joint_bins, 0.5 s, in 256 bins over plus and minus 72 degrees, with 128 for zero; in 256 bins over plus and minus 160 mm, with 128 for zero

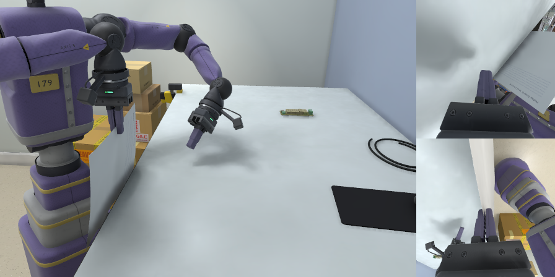R joints 97 11 -84 100 90 -96 -46, 325 42 914, 0 1 -100, -71 -71 -1, 2. L joints 52 88 -76 98 138 -53 -10, 294 265 801, 13 -69 -71, 12 -70 71, 0. Torso joints 287. Camera 943 -249 1176, -69 61 -40, 66 75 1

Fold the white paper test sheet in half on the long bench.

122 109 124 92 109 147 111 0 128 128 128 128 128 128 128 0 128
